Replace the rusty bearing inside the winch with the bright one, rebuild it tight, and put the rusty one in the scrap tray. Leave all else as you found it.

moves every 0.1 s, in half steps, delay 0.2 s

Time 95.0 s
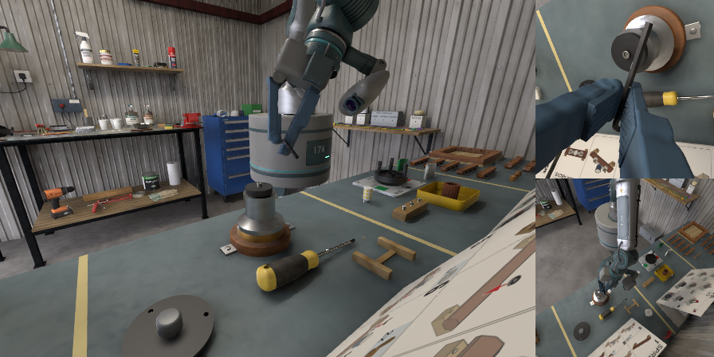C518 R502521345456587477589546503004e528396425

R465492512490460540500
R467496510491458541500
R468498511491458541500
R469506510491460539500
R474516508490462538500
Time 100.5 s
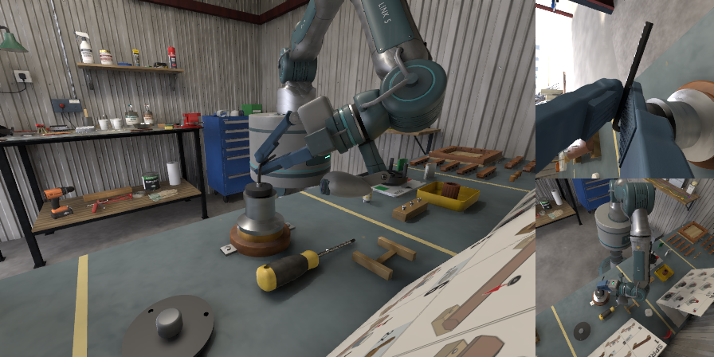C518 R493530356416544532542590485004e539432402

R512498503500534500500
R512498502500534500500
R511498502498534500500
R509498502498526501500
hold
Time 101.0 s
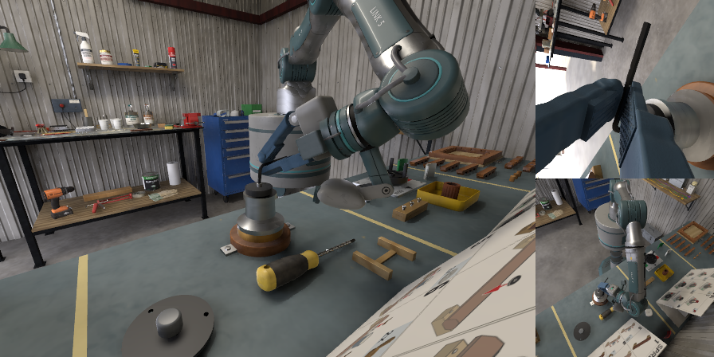C518 R496530356430544556535590473004e536444397

hold
hold
R499498503498490501500
R495492504498482501500
R499472504497486499500
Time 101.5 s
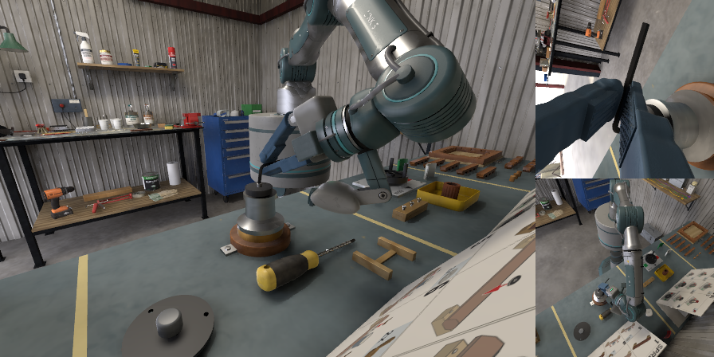C518 R497530356434545561533590470004e534449396

R507450502494496494500
R519450492482504480500
R531464485469508467500
R539480479462510460500
R542492476459510457500
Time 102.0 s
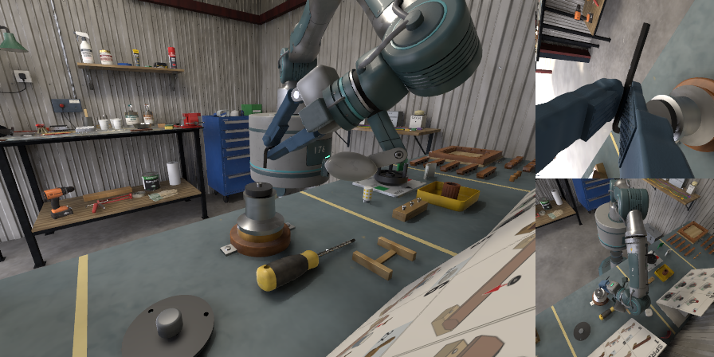C518 R500522354436556552543583464004e535436400

R544498475461508458500
R546500476460508457500
R548500476458510457500
R551500476459510457500
R555510473460508458500
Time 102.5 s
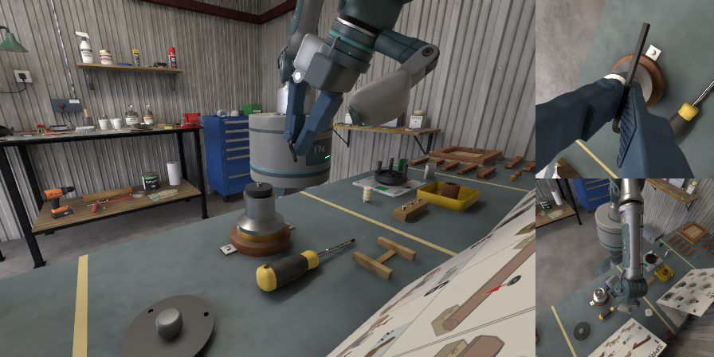C518 R511521347468590528564543436004e530415410

R558522470459508459500
R565542467460510460500
R570562464461510463500
R570580462463510469500
R567588465466508473500
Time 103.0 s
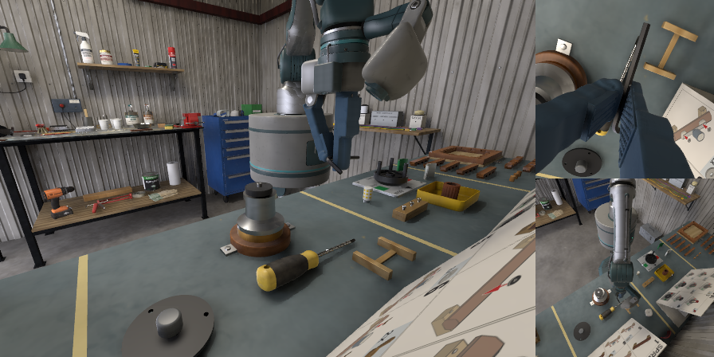C518 R527529338505600493564492424004e526404417

R559588471472506477500
R544584479480506483500
R531576485487504491500
R519568489
R512550494
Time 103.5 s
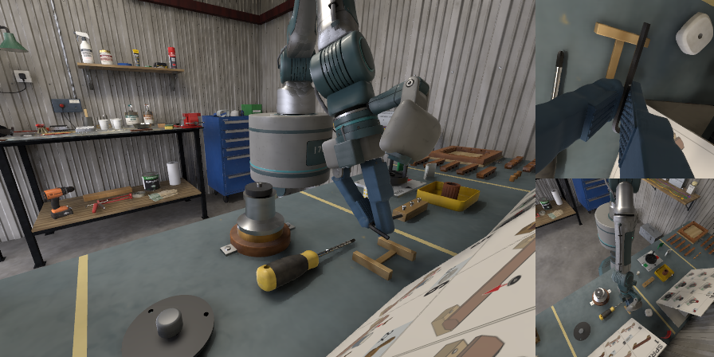C518 R543552330523592469554461425004e527415409

R507530499
R505514504
R502504505500500500514
R500502504499500502504
R500502504
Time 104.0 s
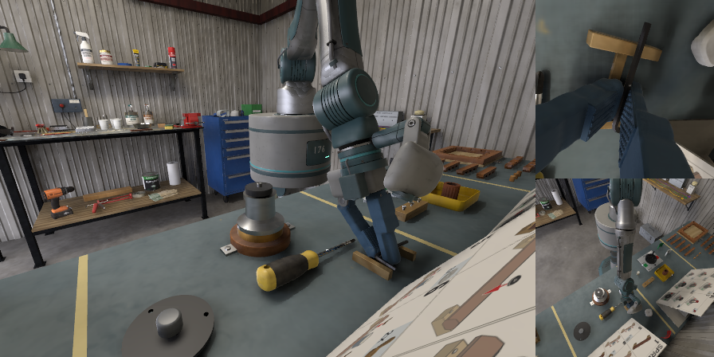C518 R545561328524591467553459426004e528424404

hold
hold
hold
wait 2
R494474513
R486448524502500501540
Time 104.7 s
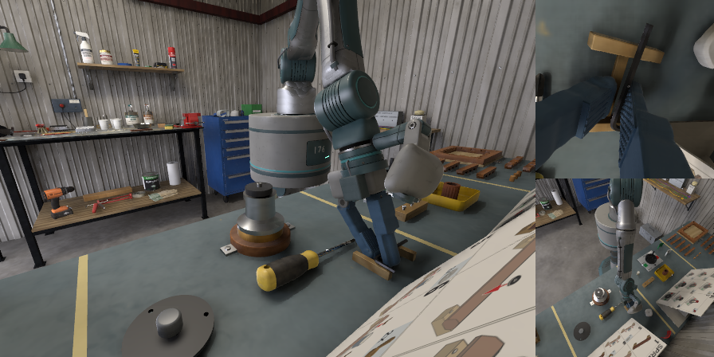C518 R545562328523591467553460426010e529424404

R476426537508500506540
R471416546515498510540
R463408553522498515534
R455404562528500519500
R452406567531500523500
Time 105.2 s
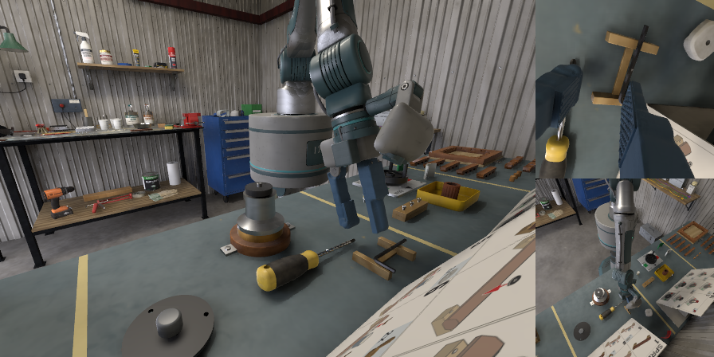C518 R540548334520594472555465424050e527412411

R454410568531500522500
R464426555524500517500
R476448537517500514500
R488472521
R497488508505500503500
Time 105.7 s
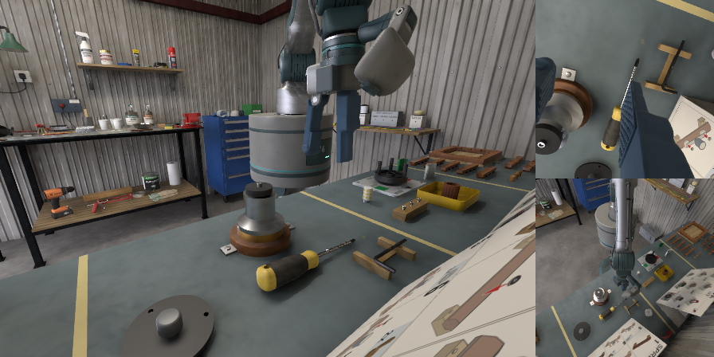C518 R529524350504600495559494419060e527396425

R499496504
hold
hold
hold
hold
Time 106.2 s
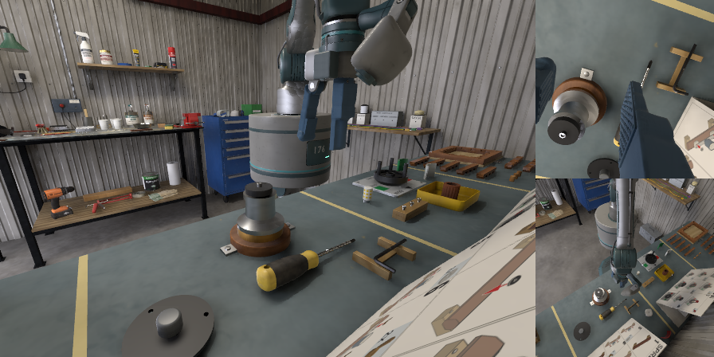C518 R527521352500600500559500419060e527395426

hold
hold
hold
hold
hold
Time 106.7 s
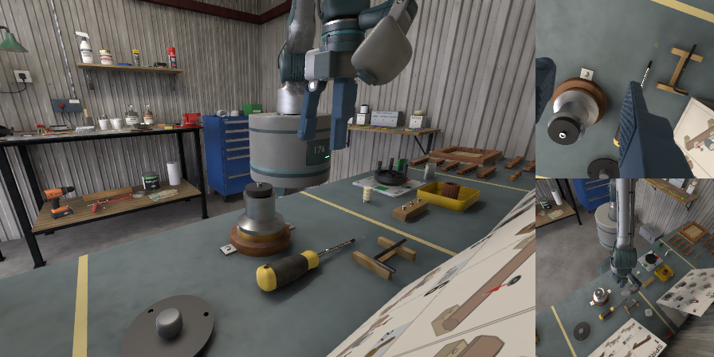C518 R528521352500600500559500419060e527395426

hold
hold
hold
hold
hold
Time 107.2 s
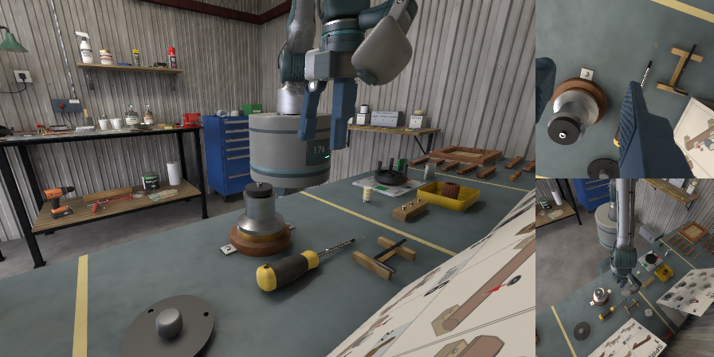C518 R528521352500600500559500419060e527395426

done
